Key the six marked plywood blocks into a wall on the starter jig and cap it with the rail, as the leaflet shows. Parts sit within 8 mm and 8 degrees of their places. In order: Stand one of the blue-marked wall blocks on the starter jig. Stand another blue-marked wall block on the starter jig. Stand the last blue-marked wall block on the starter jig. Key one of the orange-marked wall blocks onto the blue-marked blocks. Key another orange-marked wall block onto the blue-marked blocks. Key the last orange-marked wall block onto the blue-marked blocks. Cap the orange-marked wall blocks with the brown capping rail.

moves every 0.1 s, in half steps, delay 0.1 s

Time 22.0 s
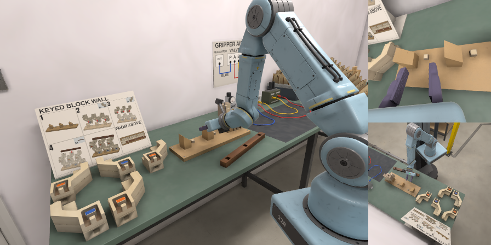C521 R516588453437548561573512567040e559486401

R406508446473490482500e465484457
R408510445473490482500
R409510446476490482500
R411508445477492483500
R410508442480494483500
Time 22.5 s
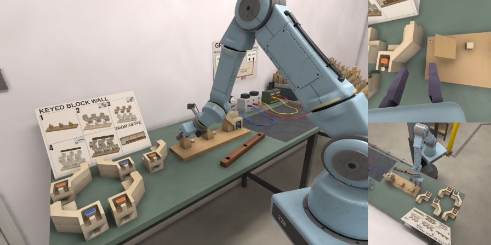C521 R491591438441570541569516571040e548483390

R412506440482496484500
R413506439483496483500
R417504440486498483500
R417504437487498484500
R417502434489500485500
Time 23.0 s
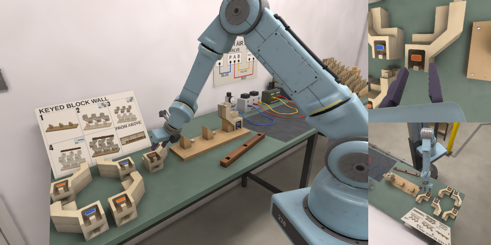C521 R467592422452583527569517570040e537486383

R421502432489502485500
R421500430492502485500
R423500429493502486500
R426500429493502486500
R428500428493504486500
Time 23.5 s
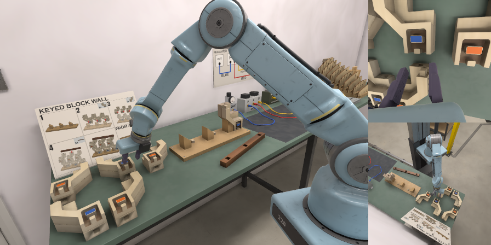C521 R445592403464591520572514568040e523492373

R426498424496504486500
R427498422498504487500
R429500423496506489500
R432502423496506489500
R433502422498506487500
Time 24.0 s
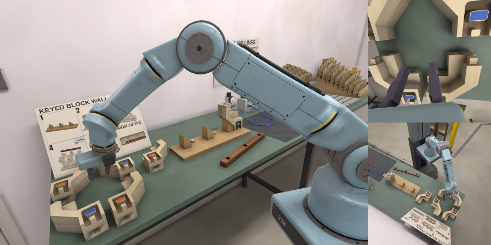C521 R425592382476596516576508564040e509503361

R434502420496506489500
R437506423496506489500
R447508433498506490500
R453510441498506493500
R464514456498504496500
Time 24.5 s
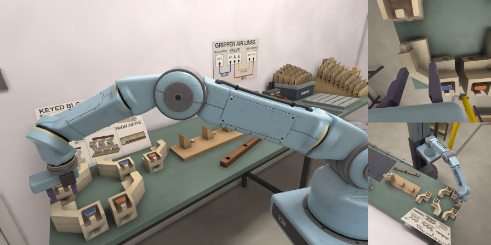C521 R409593362487598515581502559040e496523349

R478518471500502497500
R490512487
hold
R499500502
hold
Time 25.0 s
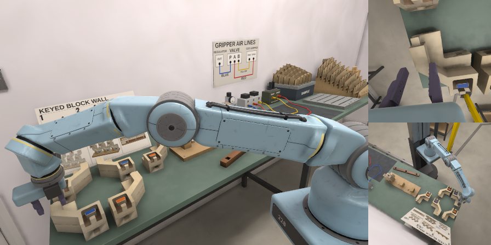C521 R405596357489598514581500558040e491535345

R500502500498500499500
hold
hold
hold
R502502501
R503506505496500499500
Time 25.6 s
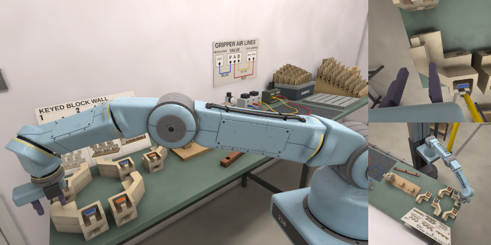C521 R405596357490599514581500558040e491536345

R503508505
R500510503
R498512499
R499512502
R499512502
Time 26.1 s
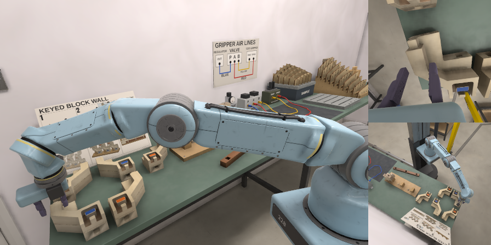C521 R405599357490599512581501558040e491537346

R500510500
R499512502
R499510502
R499512502
R499512502
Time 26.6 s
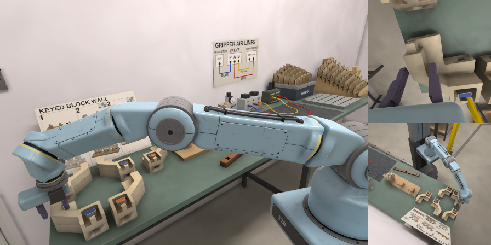C521 R405601358490599512581501558040e490539346

R499512502498500499496
R496510499
R493508496500500500500
R494506495
hold
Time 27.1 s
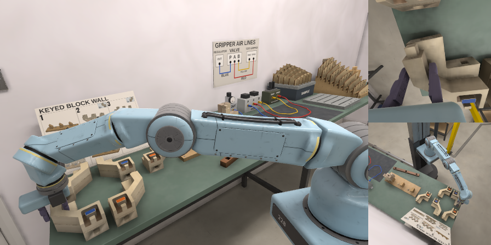C521 R404604358491599511581501558036e489543347

hold
R500500500500500500464
hold
hold
hold
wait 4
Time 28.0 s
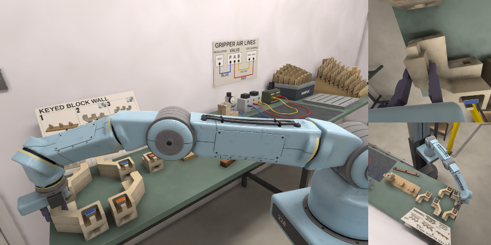C521 R403605357491599511581501558027e489544346

hold
hold
R500472503
R500442506502500501500
R504414511500500506500
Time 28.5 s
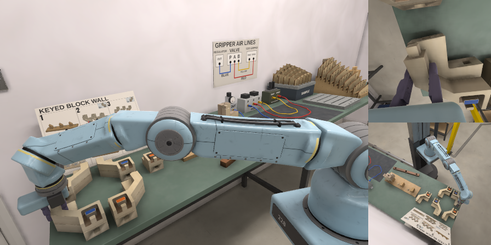C521 R403601358490599512581501558027e490541346

R510406519501502508500
R515412534504502511500
R519430545504500514500
R526448559506498518500
R534454574507496522500
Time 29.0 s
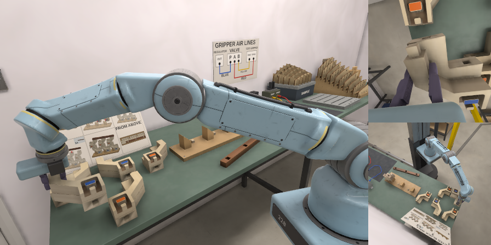C521 R406582365481597514581507558027e496522349

R541462582509494523500
R542468589512494523500
R546472591515494523500
R547474587513492522500
R550474590514490520500
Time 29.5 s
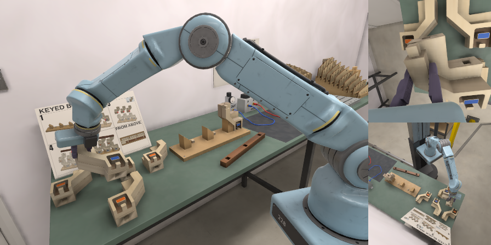C521 R416572387459589522575519563027e512498359

R551474588516492519500
R552474587517492520500
R555472586518492518500
R556470582518492516500
R557470581518494516500
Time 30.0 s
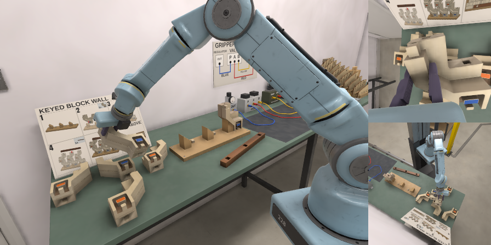C521 R431566411441575531566521572027e526487369

R560472580520494514500
R563472580521494515500
R567470578521496515500e543480518
R571472574522498514500e538484517
R574474571524500515500
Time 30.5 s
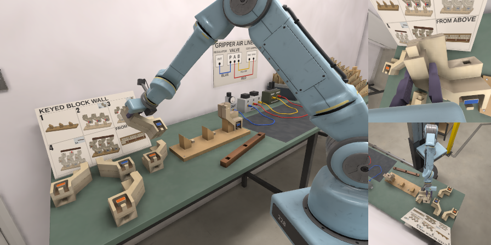C521 R448558433429558540559516579027e538481375

R576476571524502515500
R579480568525504514500
R583484563525506514500
R587490558525508514500e522498521
R589496555527510515500
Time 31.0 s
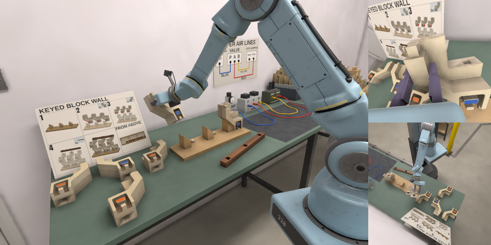C521 R469552451424537553559505581027e546478378

R595504549527514515500
R596512542525516516500
R595524534525520516500
R590536527524520518500e500534558
R587546519521522518500
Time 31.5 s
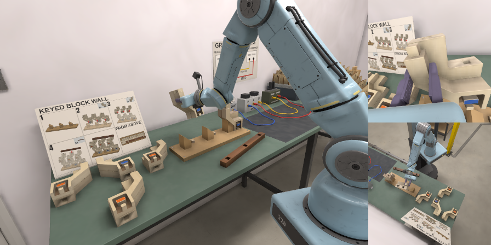C521 R495555464429512569569496572027e548481386

R586556513520524517500
R574566506518522516500
R560570504515520516500
R541566504510516513500e505576578
R521550503506510508500
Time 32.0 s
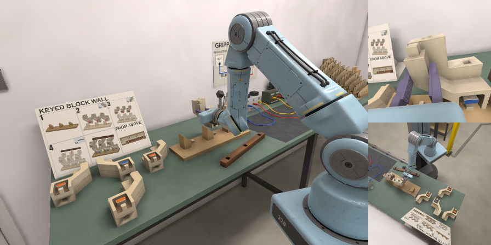C521 R517571467445489583583497555027e547497407

R507528501
R500510500
hold
hold
hold
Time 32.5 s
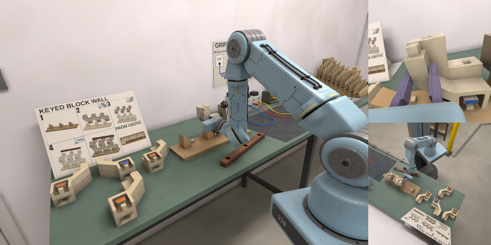C521 R520579467449486585586499551027e548505414

hold
hold
R499496502
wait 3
R501498498
R501500498500500500500
R501502498
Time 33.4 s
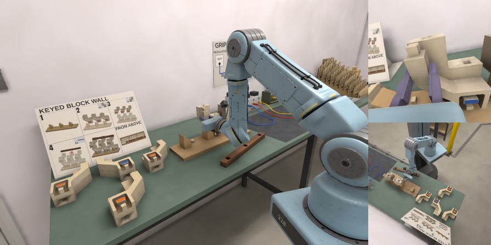C521 R520578467449486585586499551027e548505414

R501506498
R500508500502500501500
R500510500
R500512500
R500510500
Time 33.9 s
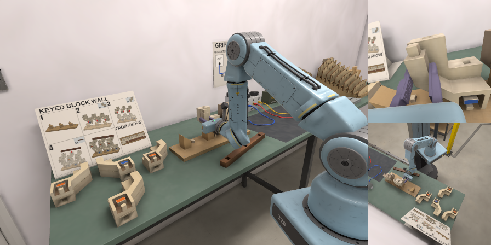C521 R520581467449485585586499551027e548507415

R500508500
R500510500
R500512500
R500508500
R500504500
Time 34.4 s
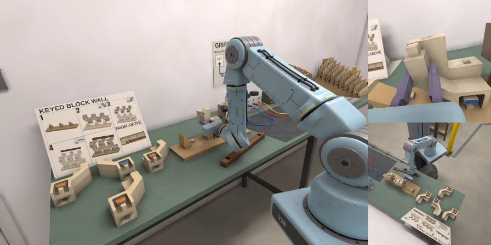C521 R520583467449485585586499551027e547510417

hold
hold
R500500500
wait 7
R500500500500500500513
hold
hold
hold
R501500498
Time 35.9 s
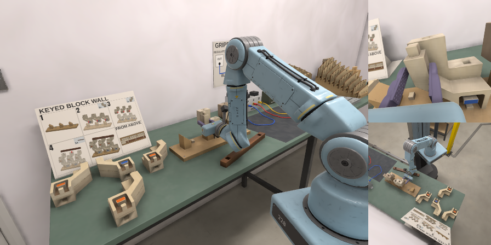C521 R520583467449485585586499552040e547510417

R507504498
R515506495
R524508478
R525506461
R518502457497498500500
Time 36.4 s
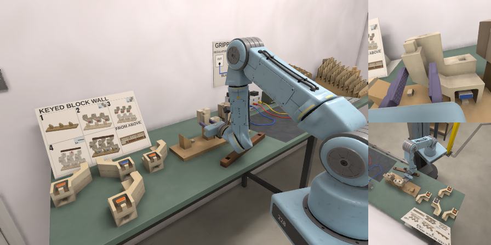C521 R523584465449485585586499551040e549511419

R507496461494496500500
R484494463490492499500
R460496463483486499500e475470465
R436498464477482496500e460460448
R422500468474480494500e455456435
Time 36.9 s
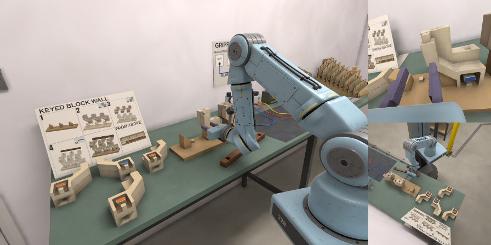C521 R521584454444492582582503557040e549507416

R411504469472478492500
R410506473471478491500
R409508475471478488500
R407510476470480485500e482470448
R405512476469482484500e485474453
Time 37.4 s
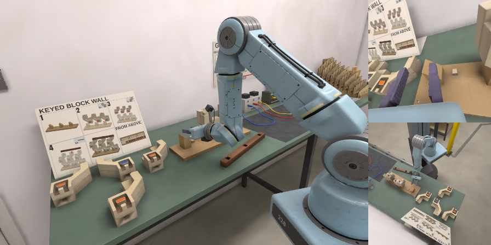C521 R497585446429516568570514570040e538496399

R405512476470484482500e482480456
R402512477473486479500e478486461
R400512475473488477500e479494466
R399512474474492475500e476500469
R400512472475496474500
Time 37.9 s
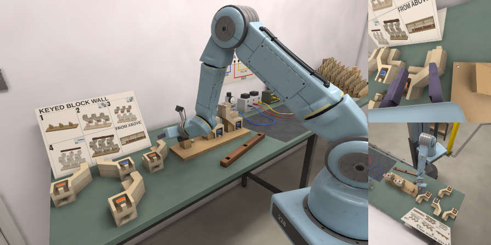C521 R470588440425545549563522575040e532492388

R404512471477500472500
R405512469479502472500
R404512465483506470500
R406510465485508469500
R412508462486512470500
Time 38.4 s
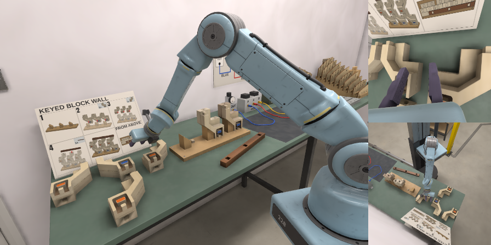C521 R443591432440571538568520570040e521498380

R418508464488514471500
R422508459491516474500
R429506463494516476500e436576458
R439506466495516478500
R449510470497514482500
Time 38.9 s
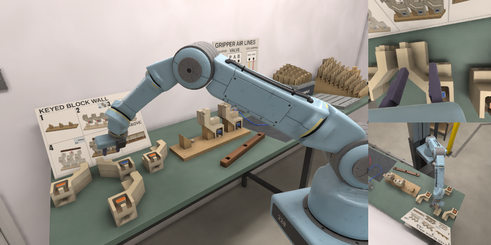C521 R421593422465587536580508560040e504514370

R464514480498510487500
R478514486498508493500
R490510494
hold
hold
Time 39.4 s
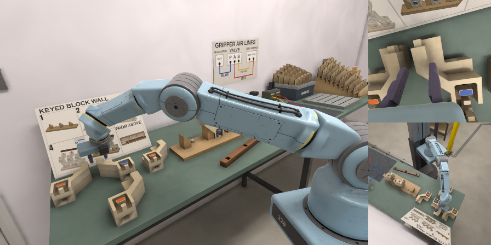C521 R412596417478591536585500552040e496530367

hold
R500500503498500499500
R503504505494500498500
R505508507493498496500
R502510504
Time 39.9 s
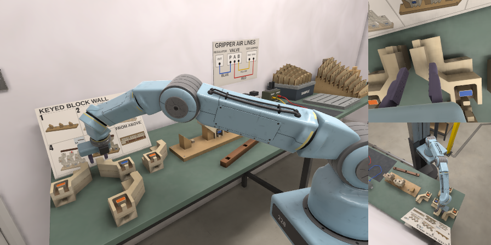C521 R412597417479592533585501552040e496531368

R497510503
R497512503
R499512504
R497510503
R496510505
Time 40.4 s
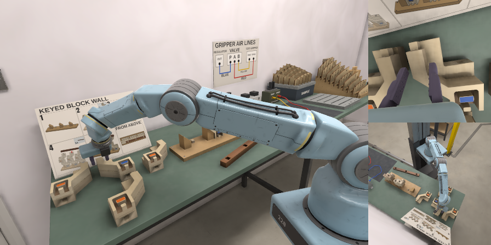C521 R412600418479592532585501553040e496534370

R496510505
R499512504
R499510504
R497510503500502500496
R494510500
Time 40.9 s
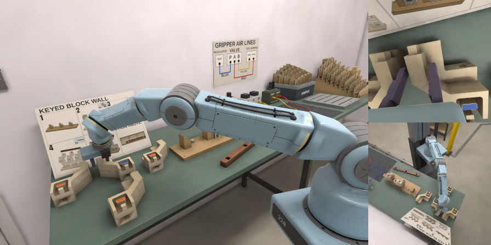C521 R411602419479592532585501553040e495537371

R493508499
R493506499
R494504500
hold
R500502500
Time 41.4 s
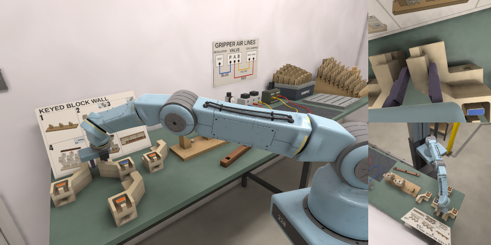C521 R410604419479592532585501552036e494541371

R500500500500498500464
hold
R500500500500500500500
hold
hold
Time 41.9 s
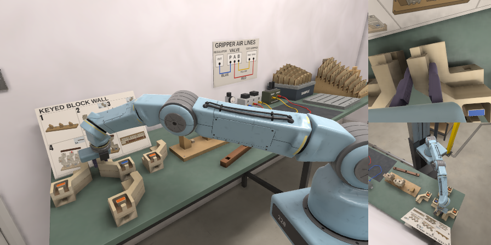C521 R410604419479592532585501553027e494542371

hold
R503476500
R508448499
R524426497500502500500
R539422494500504500500
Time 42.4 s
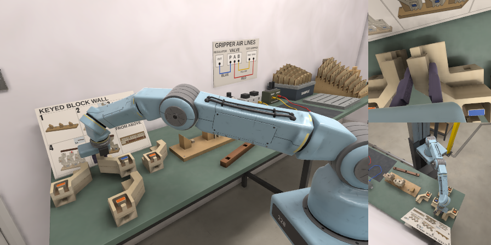C521 R411597419479592533585501553027e495537371

R553430490498504499500
R565444485500504497500
R571460479501504496500
R574470471501504496500
R580478465
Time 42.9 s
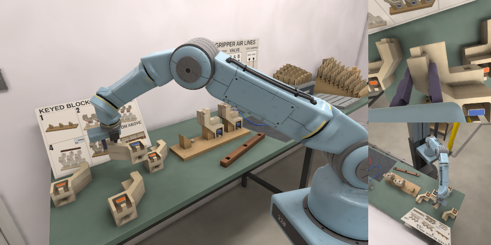C521 R427582415481592534587500549027e505510365

R585486459500502494500
R587494453500500494500
R588502452500498497500e546440458
R591514454498496499500e544448464
R588526462498496499500
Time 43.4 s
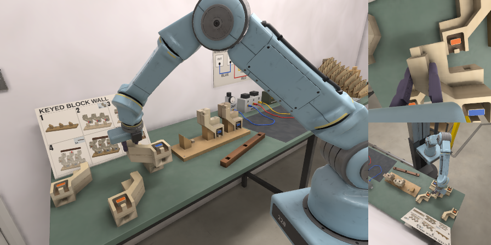C521 R450581404482592534587499550027e518491355

R582542472498496499500
R571556479499498502500
R554568486499498502500
R539574491
R521562497498500499500
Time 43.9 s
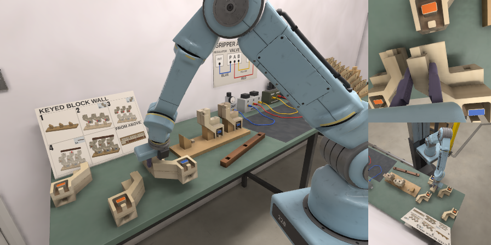C521 R469596398479592533585500553027e523486351

R510550498498500499513
R503526500
R503508500500500500500
hold
R501500498497500497500
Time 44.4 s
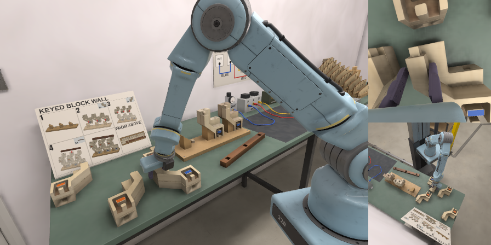C521 R470605397479592533585501553040e517491351

R506498500487500491500
R512496502478500486500
R510494501472500484500
R505496494470500482500
R504500493470500482500
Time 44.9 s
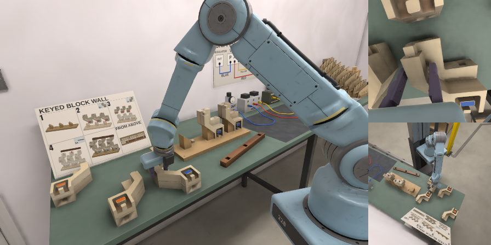C521 R472604397489598516585501553040e522489364

R504502493473500482500e504516548
R503500497482500490500e499512526
R500500497493500496500
hold
hold
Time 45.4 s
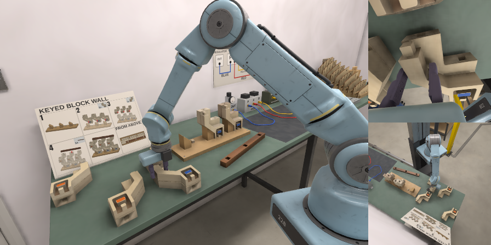C521 R473604396498600500585501552040e523492374

hold
hold
hold
R502502501
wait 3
R494504495500500500496
R490508494500500500460
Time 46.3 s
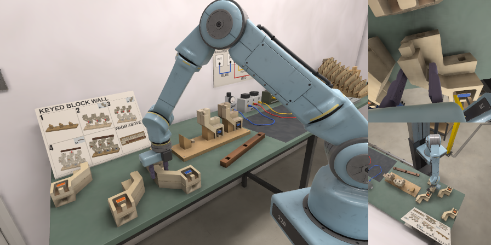C521 R473604396498600501585501552040e523492374

R491506495
hold
hold
hold
hold
R509482505502498501500
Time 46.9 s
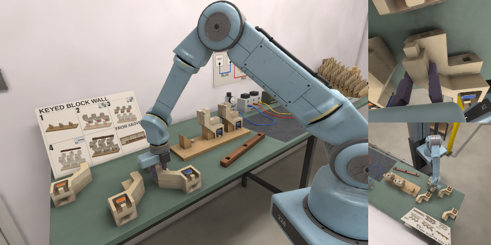C521 R472605395499600501585501552027e522493374

R522464511506496505500
R543454526514492512500
R556454540518488516500
R555458550521486518500
R547460550524484521500
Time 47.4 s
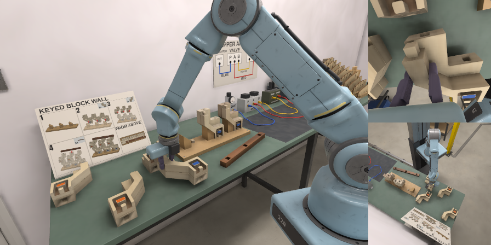C521 R480597401490599509582503558027e532484372

R534460550524484521500
R525458550523486522500
R518454552523488525500
R511452552523488525500
R501448551526488525500
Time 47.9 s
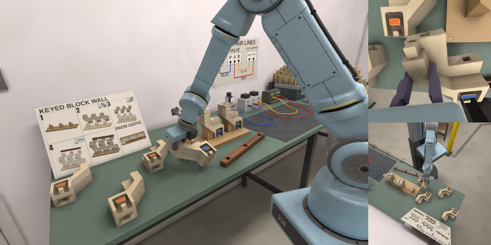C521 R489586415466590529572505569027e545475370

R497448553526490525500
R490448549526492525500
R487446552525494526500
R484446549525496526500
R484448549528498526500
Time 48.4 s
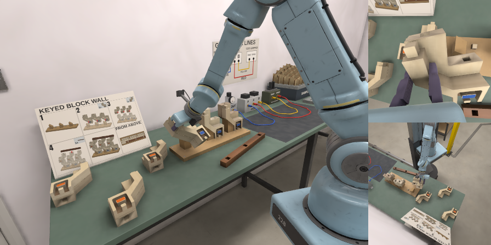C521 R487572429444570544564504577027e551472369

R481452544528500526500
R479458543528502526500
R482466543528506526500
R487476536527508523500
R493488533527512523500
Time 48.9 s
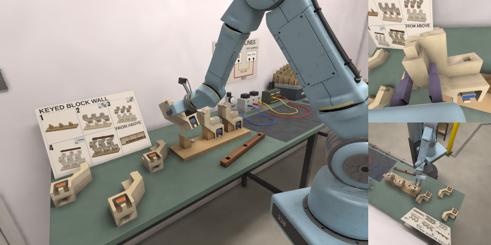C521 R483560441430541559564500576027e546474370

R499502528525516524500
R510522522523520522500
R521540515523524519500
R531562510523526517500
R536574504518526513500
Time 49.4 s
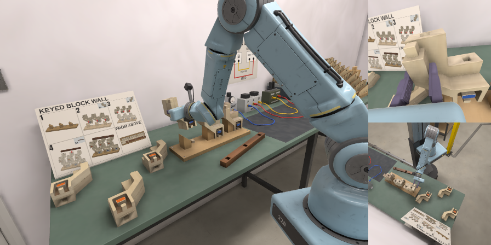C521 R484563448436512576576498565027e533485375

R533572502513520509500
R521554503508512506500
R512530502503506503500
hold
R500498500
